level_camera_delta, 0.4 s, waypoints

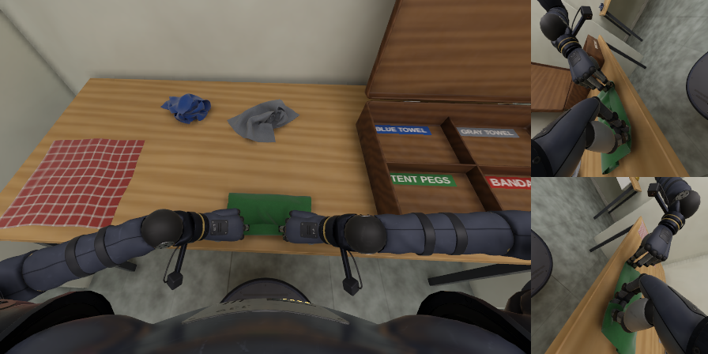R 82 587 189, 0 93 37, -100 -2 4, 4, tips 15 39 123, 24 58 125, 6 58 125, -10 42 58, -22 41 52. L -85 588 195, 4 93 38, -100 4 2, 0, tips 15 -38 125, 24 -50 126, 7 -54 126, -10 -42 58, -21 -40 52. Base. Head 0 58. Camera 620, 0 85 53, 100 0 0

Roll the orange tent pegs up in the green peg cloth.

R507499494500500500526t500485502i500511501m500511501r500499505l501499507 L492498496500500500531t501514500i500481500m500485499r500501506l500501506 B500500500 E500500
